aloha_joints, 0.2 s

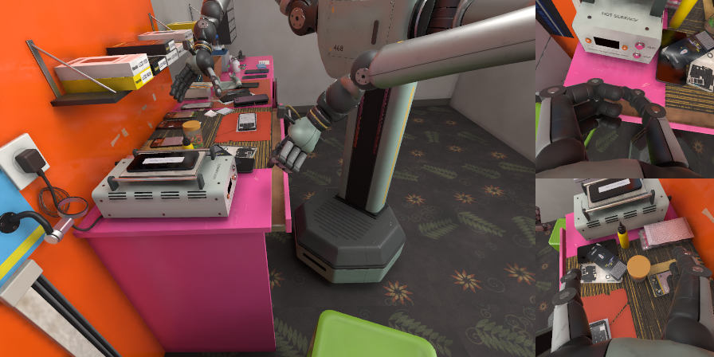R joints -1 127 -24 128 2 12 -164, 517 -328 183, 59 47 -66, 57 -82 -6, 126, tips 0 -75 145, 23 74 147, 0 74 147, -23 74 147. L joints 99 44 -113 127 -33 -31 -152, 542 38 82, 55 -46 -69, -64 -77 1, 0, tips 0 0 145, 23 -11 108, 0 -11 108, -23 -11 108. Torso joints 604. Camera 931 456 452, -53 -60 -59, -72 69 -6
[1.735, 0.775, -1.968, 2.214, -0.575, -0.546, -2.653, 0.00, 0.000, 0.000, 0.145, 0.023, -0.011, 0.108, 0.000, -0.011, 0.108, -0.023, -0.011, 0.108, -0.018, 2.224, -0.415, 2.235, 0.038, 0.202, -2.869, 1.00, 0.000, -0.075, 0.145, 0.023, 0.074, 0.147, 0.000, 0.074, 0.147, -0.023, 0.074, 0.147, 0.604]

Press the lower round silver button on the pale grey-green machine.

[1.668, 0.671, -1.966, 2.109, -0.522, -0.553, -2.711, 0.00, 0.000, 0.000, 0.145, 0.023, -0.011, 0.108, 0.000, -0.011, 0.109, -0.023, -0.011, 0.108, -0.018, 2.224, -0.415, 2.236, 0.038, 0.202, -2.870, 1.00, 0.000, -0.075, 0.145, 0.023, 0.074, 0.147, 0.000, 0.074, 0.147, -0.023, 0.074, 0.147, 0.604]
